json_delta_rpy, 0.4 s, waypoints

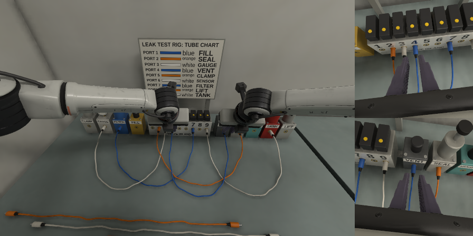R 612 -209 99, 54 -4 -84, -8 -100 0, 20. L 620 27 99, 55 -1 -84, -1 -100 0, 21. Base. Head 0 38. Camera 156 0 516, 79 0 -62, 0 -100 0

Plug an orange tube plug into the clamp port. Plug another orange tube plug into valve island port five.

{"right": {"position": {"x": -90.0, "y": 12.4, "z": 16.0}, "rotation": {"roll": 0.0, "pitch": -0.1, "yaw": -26.6}, "grip": 0.19}, "left": {"position": {"x": -84.2, "y": 130.8, "z": 15.5}, "rotation": {"roll": 0.1, "pitch": 0.4, "yaw": 26.6}, "grip": 0.19}, "base": {"forward": 0.1, "left": 0.0, "turn_left": 0.0}, "head": {"pan": 0.1, "tilt": 0.0}}
